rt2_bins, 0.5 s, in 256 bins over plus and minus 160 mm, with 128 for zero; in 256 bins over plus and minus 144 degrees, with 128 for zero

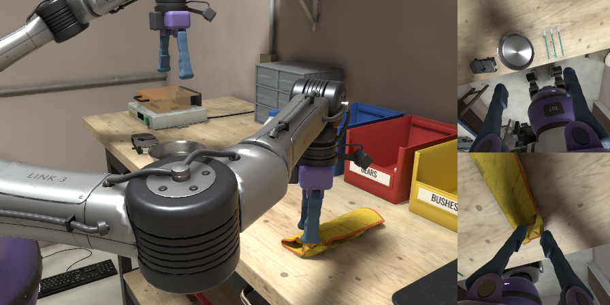R 556 -367 43, 0 0 -100, -57 -82 0, 26. L 512 33 253, 0 0 -100, 0 -100 0, 100. Camera 133 -799 391, 50 80 -34, 85 -53 -1

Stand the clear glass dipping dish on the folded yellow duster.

0 134 132 133 128 128 146 187 128 128 128 128 128 128 0
